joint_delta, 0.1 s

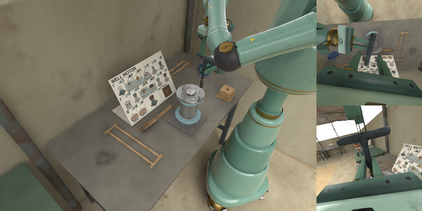R joints -9 17 -37 95 -39 18 -143, 359 3 360, 67 74 0, 74 -67 0, 17. L joints 61 12 -72 103 114 -135 90, 363 8 468, 0 0 -100, 67 74 0, 45. Torso joints 670. Base. Camera 374 871 952, 18 -69 -70, -97 -24 -1

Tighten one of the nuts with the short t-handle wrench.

R500501500502500500500483 L462496513492464493489489 B500500500
